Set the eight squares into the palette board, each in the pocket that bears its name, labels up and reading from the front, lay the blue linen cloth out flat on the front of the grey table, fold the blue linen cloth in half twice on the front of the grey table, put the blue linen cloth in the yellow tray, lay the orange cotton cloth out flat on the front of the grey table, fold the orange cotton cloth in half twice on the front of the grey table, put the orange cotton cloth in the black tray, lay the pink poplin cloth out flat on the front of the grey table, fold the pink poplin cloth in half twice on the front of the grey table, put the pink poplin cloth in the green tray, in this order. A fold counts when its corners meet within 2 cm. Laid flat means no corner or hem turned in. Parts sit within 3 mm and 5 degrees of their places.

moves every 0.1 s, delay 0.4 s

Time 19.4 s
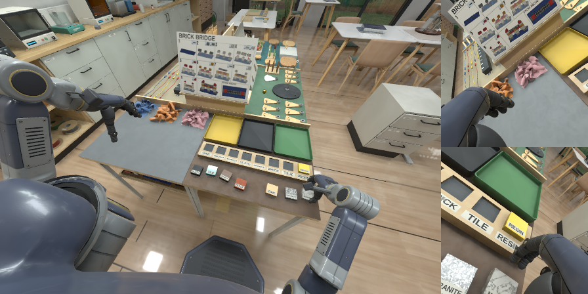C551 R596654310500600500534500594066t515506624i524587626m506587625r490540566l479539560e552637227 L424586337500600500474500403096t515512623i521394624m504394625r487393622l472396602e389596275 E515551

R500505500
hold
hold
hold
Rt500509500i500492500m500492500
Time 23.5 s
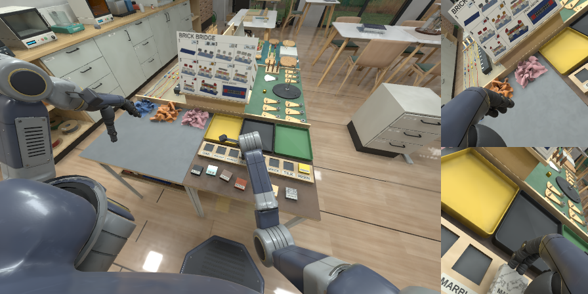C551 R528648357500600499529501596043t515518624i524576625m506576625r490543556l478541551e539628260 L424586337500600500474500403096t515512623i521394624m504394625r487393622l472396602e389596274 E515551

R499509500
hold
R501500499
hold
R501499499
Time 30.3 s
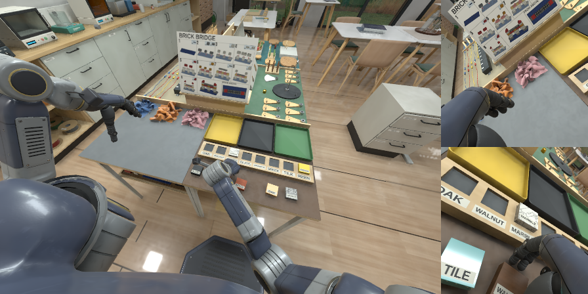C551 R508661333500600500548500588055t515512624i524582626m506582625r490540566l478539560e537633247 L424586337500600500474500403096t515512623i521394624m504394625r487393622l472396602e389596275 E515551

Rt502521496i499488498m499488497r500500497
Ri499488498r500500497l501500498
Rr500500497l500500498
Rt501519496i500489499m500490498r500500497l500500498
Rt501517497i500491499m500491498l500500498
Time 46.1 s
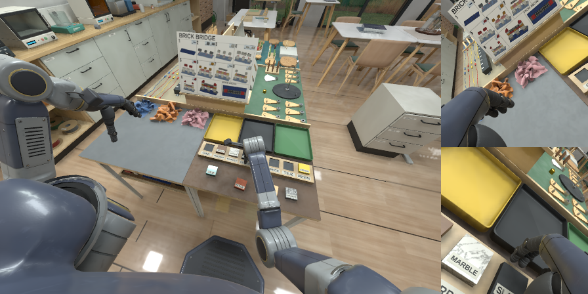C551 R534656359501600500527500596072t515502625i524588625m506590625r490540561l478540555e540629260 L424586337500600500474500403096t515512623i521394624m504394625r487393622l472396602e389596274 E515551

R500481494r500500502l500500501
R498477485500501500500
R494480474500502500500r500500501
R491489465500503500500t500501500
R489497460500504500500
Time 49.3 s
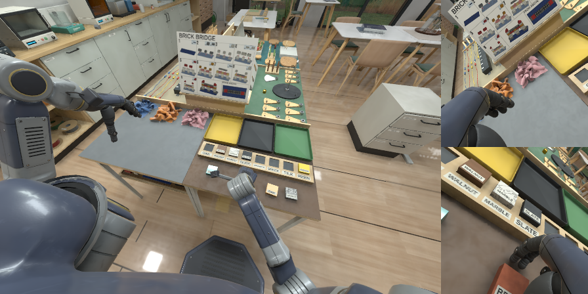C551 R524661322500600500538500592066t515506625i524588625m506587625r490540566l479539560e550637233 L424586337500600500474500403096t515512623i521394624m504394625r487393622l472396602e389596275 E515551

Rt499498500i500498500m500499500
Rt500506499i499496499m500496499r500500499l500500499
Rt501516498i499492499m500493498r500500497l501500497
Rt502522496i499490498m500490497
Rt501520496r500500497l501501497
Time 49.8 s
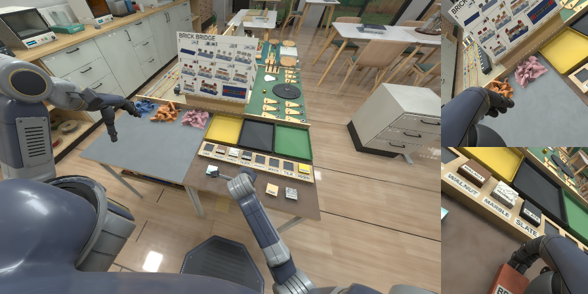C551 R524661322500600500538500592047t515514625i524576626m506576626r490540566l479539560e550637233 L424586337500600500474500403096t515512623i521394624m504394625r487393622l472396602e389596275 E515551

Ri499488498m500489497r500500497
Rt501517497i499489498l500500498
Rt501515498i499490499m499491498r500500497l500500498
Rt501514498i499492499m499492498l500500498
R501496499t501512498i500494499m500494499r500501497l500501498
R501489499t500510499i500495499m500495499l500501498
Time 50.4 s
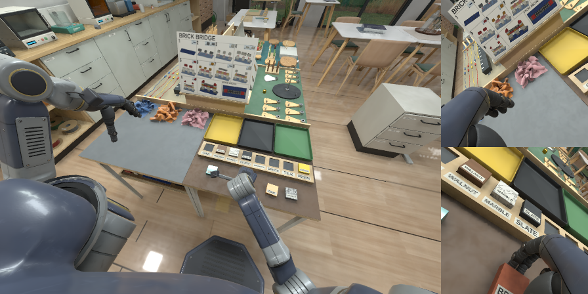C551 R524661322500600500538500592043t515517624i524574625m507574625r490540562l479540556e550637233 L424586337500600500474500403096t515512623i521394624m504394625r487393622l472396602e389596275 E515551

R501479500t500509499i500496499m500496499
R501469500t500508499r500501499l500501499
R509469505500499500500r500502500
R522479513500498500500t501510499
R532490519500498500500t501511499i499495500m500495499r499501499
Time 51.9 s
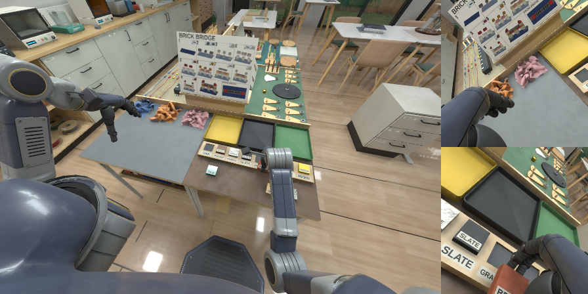C551 R551647340500600499531501595044t515515624i524573625m507574625r490543556l478542551e545634248 L424586337500600500474500403096t515512623i521394624m504394625r487393622l472396602e389596275 E515551

R508512504
R502508501
hold
hold
hold
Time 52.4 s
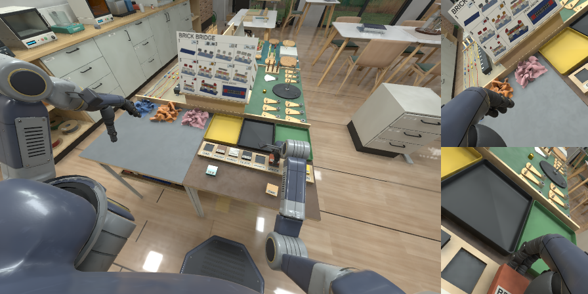C551 R566651350500600499528501596044t515515624i524574625m506574626r490543556l478542550e547632256 L424586337500600500474500403096t515512623i521394624m504394625r487393622l472396602e389596274 E515551

R501500497503500500500
R501501495505500501500
R502502495505500502500
R502502497504500502500
R502502499
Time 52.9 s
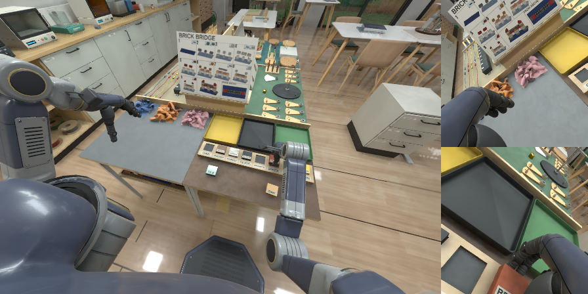C551 R567653351500600501528499596044t515515624i524574625m506574626r490543556l478542550e547632255 L424586337500600500474500403096t515512623i521394624m504394625r487393622l472396602e389596274 E515551

R501502499
R501501498
R502500496t499510499
R503499496
R503499497
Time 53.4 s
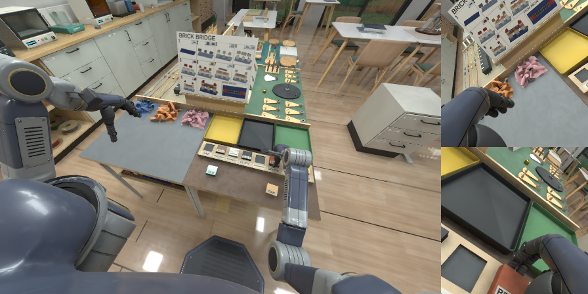C551 R567655350498600507528494596044t515515624i524574625m506574626r490543556l478542550e548634250 L424586337500600500474500403096t515512623i521394624m504394625r487393622l472396602e389596275 E515551

R502500498498500499500
R501501499496500498500
R500502501495500497500
R500502501496500497500
R500502501
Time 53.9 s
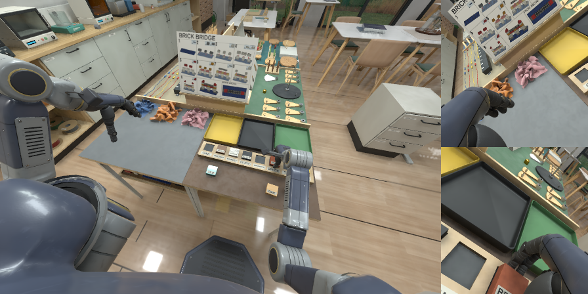C551 R568655349498600507527494596044t515515625i524574625m506574626r490543556l478542550e548634249 L424586337500600500474500403096t515512623i521394624m504394625r487393622l472396602e389596274 E515551

R500502500499500500500
R500502500
hold
hold
Rt500509499i500497500m500496499
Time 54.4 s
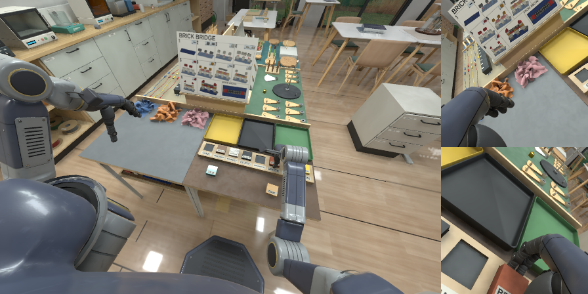C551 R568656350501600501527499596044t515515625i524574625m506574626r490543556l478542550e548633253 L424586337500600500474500403096t515512623i521394624m504394625r487393622l472396602e389596275 E515551

Rt500503500i500499500m500499500
Rt500499500i500501500m500501500
Rt500498500i500502500m500502500
Rt500497500i500503500m500504500
Rt500495500i500505500m500505500
Rt500489500i500514500m500514500r500498504l501499503
R500502498t500488500m500515500l500499503
Rt501490499i500506499m500511499r500498507l501498506
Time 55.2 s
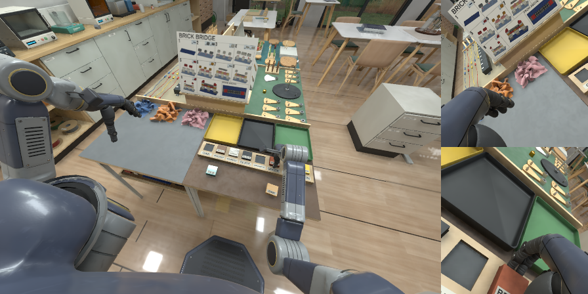C551 R568656350501600500528499596047t515513624i524575625m506575626r490543556l478542550e548633253 L424586337500600500474500403096t515512623i521394624m504394625r487393622l472396602e389596275 E515551

Ri500501500m500501500r500500504l500499503
Ri500499500m500497500r500500504
Rl500500502
Rt500499500m500498500r500500502
Rt500500501r500500502
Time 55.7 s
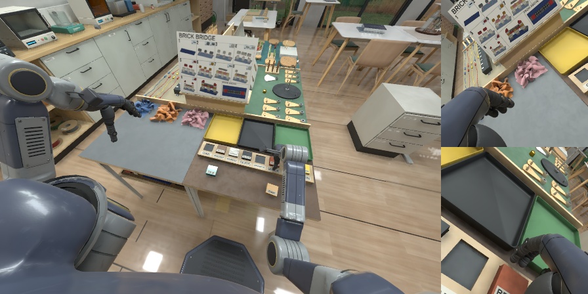C551 R568656350501600500528500596073t515502624i524588625m506591625r490541562l478539556e548633253 L424586337500600500474500403096t515512623i521394624m504394625r487393622l472396602e389596275 E515551

Rt500501501l501500502
Rt501501500r500499501
R500500499t501502500
R501495499
R501487497t501503500
R499478491t500503500
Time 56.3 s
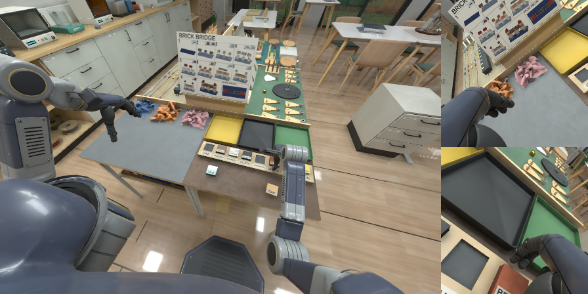C551 R568656350501600500527500596071t515501624i524587625m506588625r490541566l479539559e548633253 L424586337500600500474500403096t515512623i521394624m504394625r487393622l472396602e389596275 E515551

R496475484500501500500t499503500
R493484474500502500500
R490495466500503500500
R489500462500504501500
R490500461500504501500
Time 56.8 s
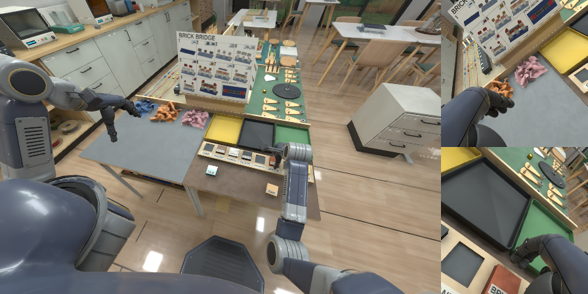C551 R567650347501600500528499596068t516505624i524587625m506588625r490540566l479539559e548633253 L424586337500600500474500403096t515512623i521394624m504394625r487393622l472396602e389596274 E515551

R491501461499503501500
R492503462499503501500
R493508468
R494512475499502500500
R496513486
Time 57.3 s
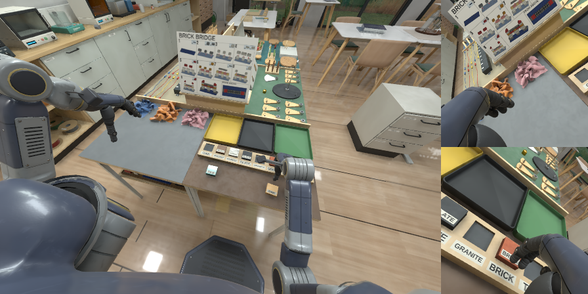C551 R562647329501600501534499594067t515506624i524587625m506588625r490540566l479539559e550636239 L424586337500600500474500403096t515512623i521394624m504394625r487393622l472396602e389596275 E515551

R499512494
R500507498
R500502499
hold
hold
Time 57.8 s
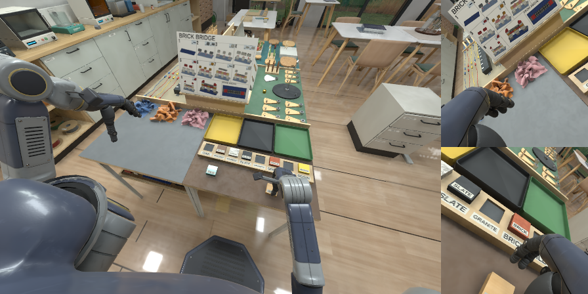C551 R558652316500600500537500593067t515506624i524587625m506588625r490540566l479539559e555637223 L424586337500600500474500403096t515512623i521394624m504394625r487393622l472396602e389596275 E515551

R501501499
R501504499
R501508499
R501511499
R501512499
R501510498
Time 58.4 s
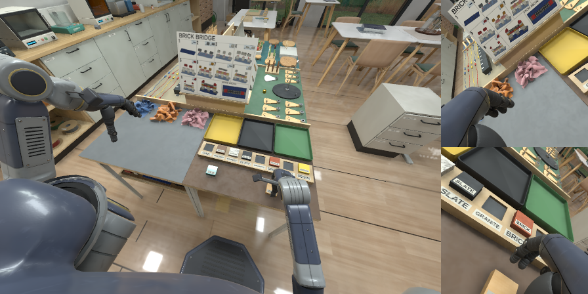C551 R558654316500600500537500593067t515506624i524587625m506588625r490540566l479539559e556637222 L424586337500600500474500403096t515512623i521394624m504394625r487393622l472396602e389596275 E515551

R501507499
R500505499
hold
hold
hold
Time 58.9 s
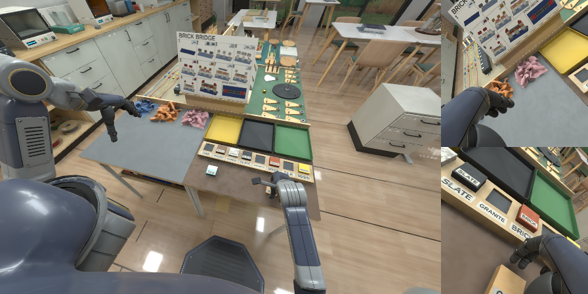C551 R559660316500600499537500593067t515506624i524587625m506588625r490540566l479539559e557637219 L424586337500600500474500403096t515512623i521394624m504394625r487393622l472396602e389596275 E515551

Rt500509500i500491500m500492500
Rt500512500i500487500m500488500
Rt500511500m500489500
Rt501505500i500498500m500498499r500500499
Rt501512498i499496499m500496498r500500497l500500498
Rt502520496i499491498m500492497
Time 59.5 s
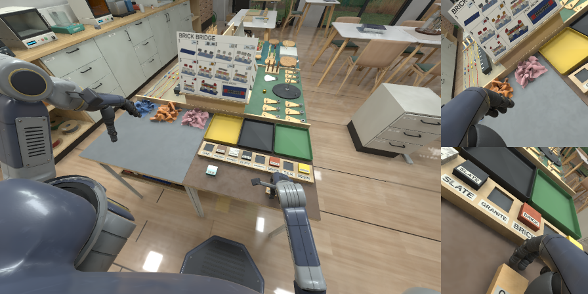C551 R558660316500600500537500593057t515511624i524582625m506583626r490540566l479539559e557637218 L424586337500600500474500403096t515512623i521394624m504394625r487393622l472396602e389596275 E515551

Rt501519496i499490498m500491498r500500497l501500497
Rt501520496i499487498m500489498r500500497
Rr500500497l501501498
Rr500500497l500500498
Rt501520496i499489499l500500498
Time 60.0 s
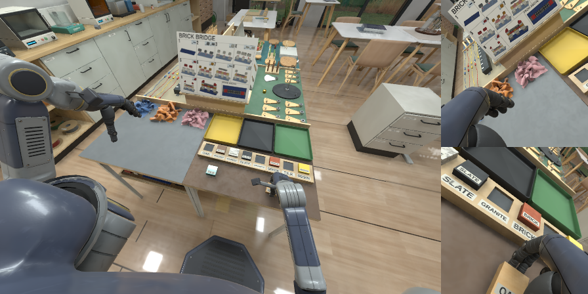C551 R558660316500600500537500593043t515519624i523577625m506577624r490540564l479539558e557637218 L424586337500600500474500403096t515512623i521394624m504394625r487393622l472396602e389596275 E515551

R501496499t501518497i499490499m500492498r500501497l500500498
R501488499t501516497i499491498l500501498
R500477500t501515497i499491498m500493498r500501498l500501498
R499467502t501513498i500493499m500494499r500501498
R491468508l500501499
R479479516500499500500t501514498r500501499l500501499
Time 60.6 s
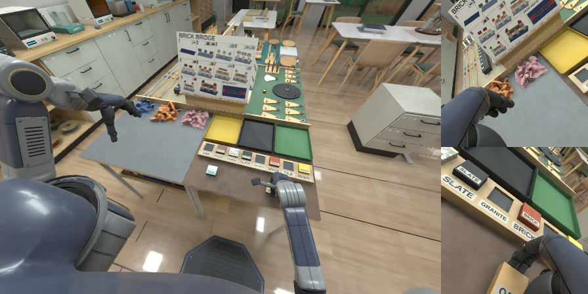C551 R558660316500600500537500593043t515518624i524576626m506576625r490540559l479540554e557637219 L424586337500600500474500403096t515512623i521394624m504394625r487393622l472396602e389596275 E515551

R470491523i499492499r500502499
R465497527500499500500
R463500527e482495527
R464501526501498500500t501513498i499493499
R466501526
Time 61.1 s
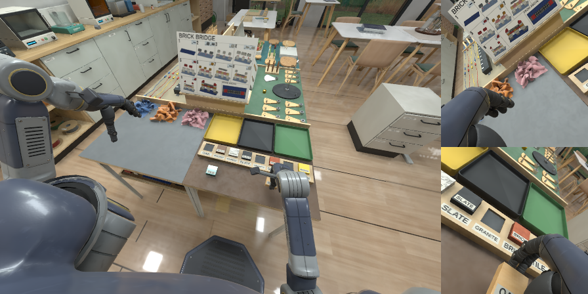C551 R554646320500600500536500593044t515518624i524576625m507576625r490542556l478541551e553637230 L424586337500600500474500403096t515512623i521394624m504394625r487393622l472396602e389596275 E515551

R467501526501499501500t501512498
R466502527500498501500m499495499
R466502526
R466501526501499500500
R467499527501498500500t501514498m500494499
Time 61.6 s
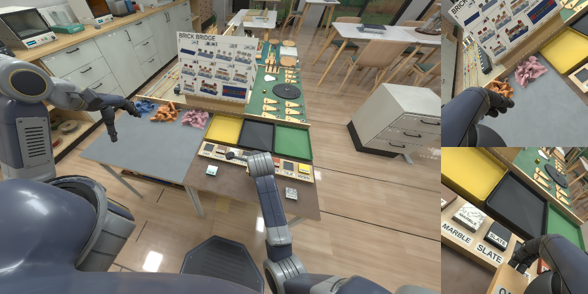C551 R534647335501600500534500594044t515517624i524576625m507576625r490543556l478542551e544635245 L424586337500600500474500403096t515512623i521394624m504394625r487393622l472396602e389596275 E515551

R468498527
R467497527
R467497526501499500500
R467497525501498501500
R466498526501498501500
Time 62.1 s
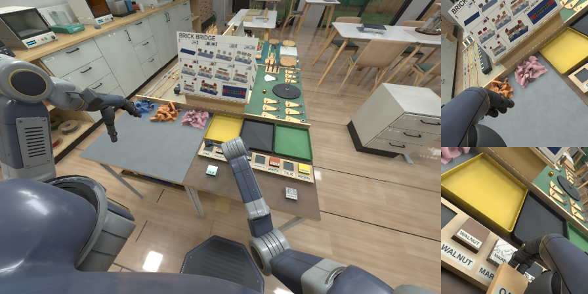C551 R515648350500600499531501595044t515517624i524576625m506576625r490543556l478542551e535628258 L424586337500600500474500403096t515512623i521394624m504394625r487393622l472396602e389596274 E515551

R465499527t501513498
R468502524501499500500
R473507519
R482511513501499501500
R493511505
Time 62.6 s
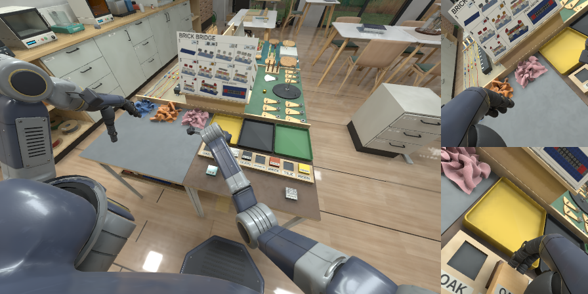C551 R497647365500600499529501596043t515518624i524576625m506576625r490543556l478542551e525615272 L424586337500600500474500403096t515512623i521394624m504394625r487393622l472396602e389596274 E515551

R500509499
hold
hold
R501499499
hold
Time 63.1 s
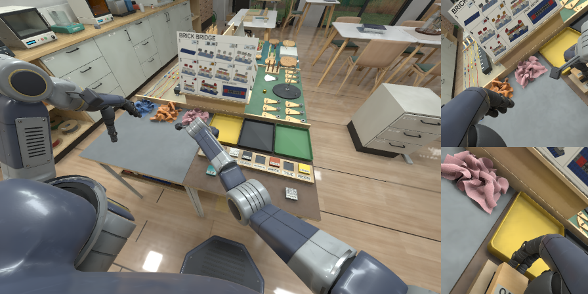C551 R484651374500600500527500596043t515518624i524576625m506576625r490543556l478542551e519601281 L424586337500600500474500403096t515512623i521394624m504394625r487393622l472396602e390596274 E515551

R502500498502500500500
R503502496505500501500
R503504495506500502500
R502504496505500502500
R501503498503500501500
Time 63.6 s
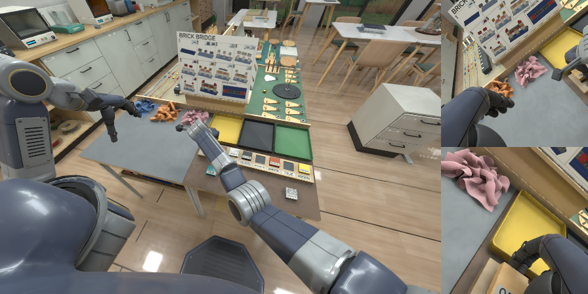C551 R485652374500600500528500596043t515518624i524576625m506576625r490543556l478542551e519602281 L424586337500600500474500403096t515512623i521394624m504394625r487393622l472396602e390596274 E515551

R501503499
R501503498
R502502496
R503502495
R503500496
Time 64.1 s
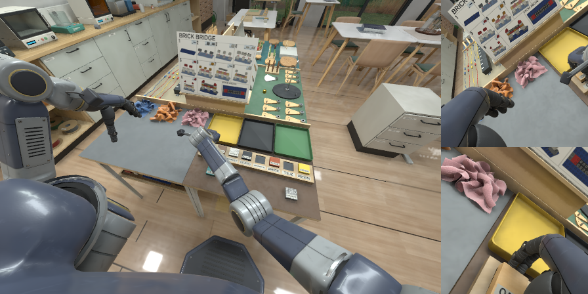C551 R485655373497600508528493596043t515518624i524576625m506576625r490543556l478542551e522609276 L424586337500600500474500403096t515512623i521394624m504394625r487393622l472396602e389596274 E515551

R502501497499500500500
R501502498497500499500t499512498
R501502499496500497500
R501502500495500497500
R501503500496500498500
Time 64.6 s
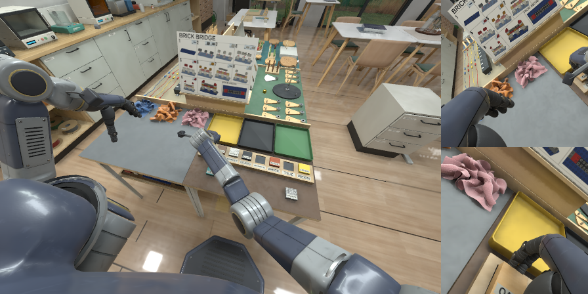C551 R486655372497600508527493596043t516518624i524576625m506576626r490543556l478542551e522610275 L424586337500600500474500403096t515512623i521394624m504394625r487393622l472396602e390596274 E515551

R502503499498500499500
R502503499
hold
Rt500514498
R502503498500500499500
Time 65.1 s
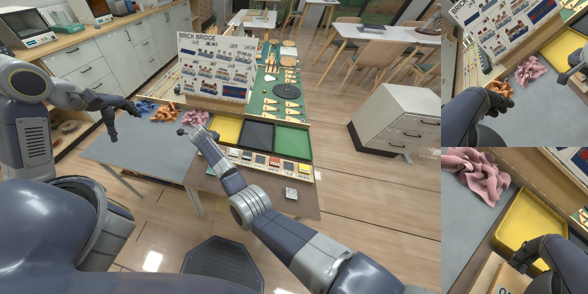C551 R485656373501600502527498596044t515517624i524576625m506576626r490543556l478542551e520605279 L424586337500600500474500403096t515512623i521394624m504394625r487393622l472396602e390596275 E515551

hold
hold
Rt500507499i500496499m500497499
Rt501500500i500499500m500499500
Rt500498500i500502500m500502500
Rt500497500i500503500m500503500
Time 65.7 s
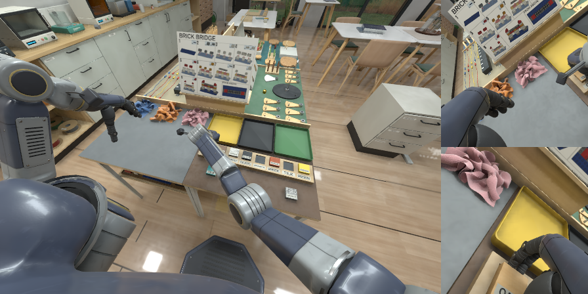C551 R485656373501600501527499596044t515517624i524576625m506576626r490543556l478542551e520604280 L424586337500600500474500403096t515512623i521394624m504394625r487393622l472396602e390596275 E515551

Rt500496500i500504500m500504500
R501503498t499491500i500507500m500508500r500499502l500499501
Rt499487500i500508500m500511500r500496503l501497503
Rt499486500m500510499r500499505l501498505
Rt499487500m500504500r500499504l500499503
Rm500499500r499501505l500500502
Rl500500502
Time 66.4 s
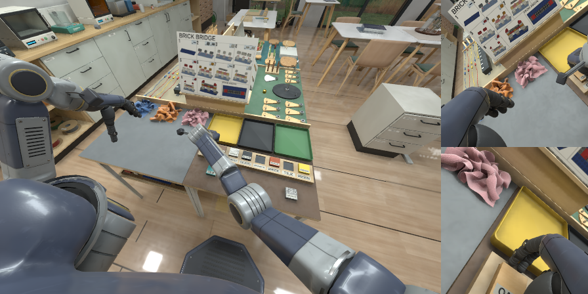C551 R485656373501600501527499596054t515514624i524583625m506583626r490542557l478541552e520604280 L424586337500600500474500403096t515512623i521394624m504394625r487393622l472396602e389596275 E515551

Rt500496500m500498500r500500502
R501499497t500497500r500500502l500500502
R501493497t500499500
R501483495t500501500r500500501l501500502
R501475490t500505500r500499501
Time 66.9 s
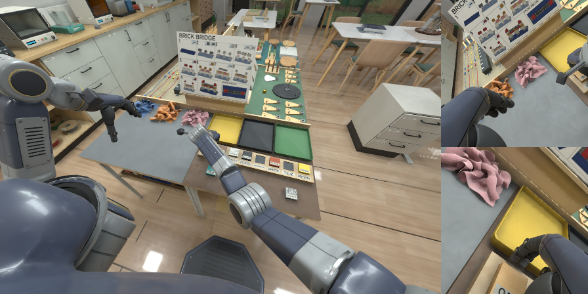C551 R485656373501600501527499596071t515502624i524587625m506588625r490541564l478539557e520604280 L424586337500600500474500403096t515512623i521394624m504394625r487393622l472396602e389596274 E515551

R502478481t500505500
R504488471500499501500
R507498463e504528472
R509501460499499500500t500501500
R508501460
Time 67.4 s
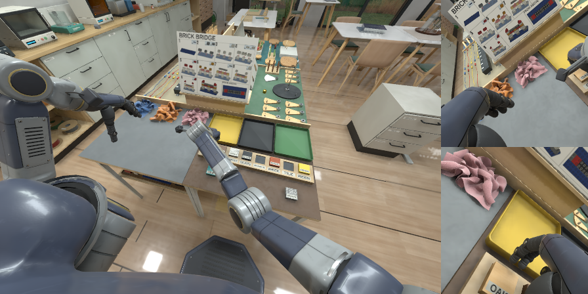C551 R486649370501600501527498596069t515503624i524587625m506587625r490540566l479539559e520606277 L424586337500600500474500403096t515512623i521394624m504394625r487393622l472396602e389596274 E515551

R506500461499499500500
R505503465
R504509470
R502513479
R502512490
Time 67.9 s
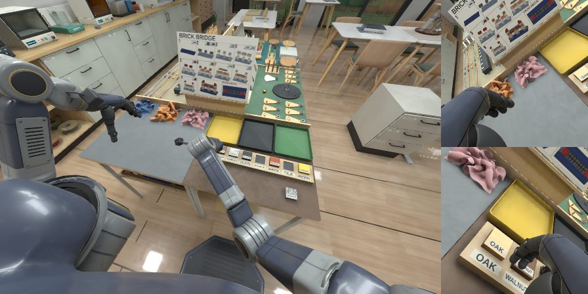C551 R489648350500600501526499597067t515506624i524587625m506587625r490540566l479539559e524621263 L424586337500600500474500403096t515512623i521394624m504394625r487393622l472396602e389596274 E515551

R501508497
hold
hold
hold
R500502499
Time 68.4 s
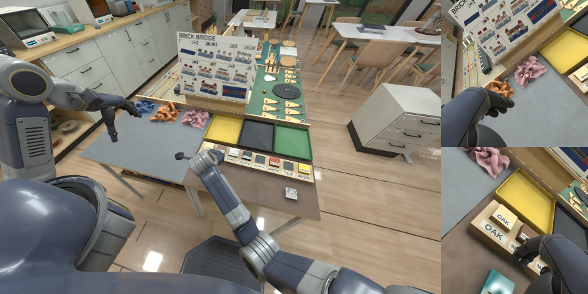C551 R491653339500600500525499597067t515506624i524587625m506587625r490540566l479539559e529628254 L424586337500600500474500403096t515512623i521394624m504394625r487393622l472396602e389596275 E515551

R500505499
R501508500
R501510500
R501511499
R501510499
R501508500
